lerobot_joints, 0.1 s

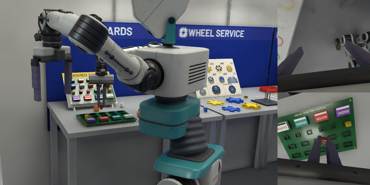R joints 97 27 -100 82 97 -84 -71, 522 -136 83, -1 0 -100, 82 58 -1, 15. L joints 13 118 7 117 124 -95 28, 309 391 270, 0 0 -100, 0 -100 0, 128. Torso joints 300. Base. Camera -524 1145 529, 52 -82 -22, -84 -54 3
{"right_j1.pos": 96.6, "right_j2.pos": 27.3, "right_j3.pos": -100.3, "right_j4.pos": 82.4, "right_j5.pos": 97.0, "right_j6.pos": -83.8, "right_j7.pos": -71.0, "right_grip.pos": 12, "left_j1.pos": 13.0, "left_j2.pos": 118.0, "left_j3.pos": 7.2, "left_j4.pos": 117.4, "left_j5.pos": 124.0, "left_j6.pos": -94.7, "left_j7.pos": 27.5, "left_grip.pos": 100, "t1.pos": 299.6, "forward.pos": 0.0, "left.pos": 0.0, "turn_left.pos": 0.0}

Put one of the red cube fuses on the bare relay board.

{"right_j1.pos": 95.4, "right_j2.pos": 22.7, "right_j3.pos": -100.1, "right_j4.pos": 79.5, "right_j5.pos": 96.6, "right_j6.pos": -82.8, "right_j7.pos": -84.3, "right_grip.pos": 0, "left_j1.pos": 13.1, "left_j2.pos": 117.7, "left_j3.pos": 6.8, "left_j4.pos": 117.8, "left_j5.pos": 123.7, "left_j6.pos": -94.4, "left_j7.pos": 27.7, "left_grip.pos": 100, "t1.pos": 302.5, "forward.pos": 0.0, "left.pos": 0.0, "turn_left.pos": 0.0}
